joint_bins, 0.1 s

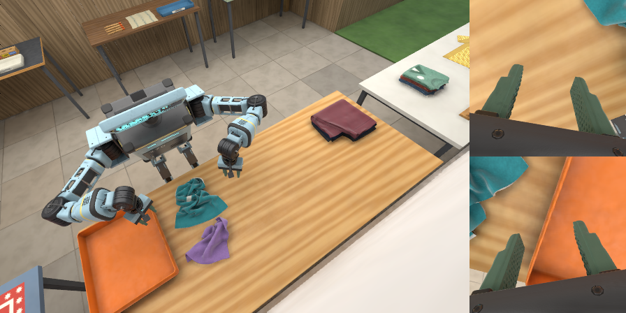R joints 123 50 -75 116 97 -101 35, 461 -216 956, 3 4 -100, 52 -85 -2, 54. L joints 133 47 -90 110 101 -94 22, 484 209 953, 2 -3 -100, -66 -75 1, 53. Torso joints 343. Base. Camera 978 8 1874, -52 24 -82, 52 85 -8

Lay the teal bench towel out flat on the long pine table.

127 123 127 123 128 128 118 117 125 121 128 122 127 128 114 122 128 128 128 128
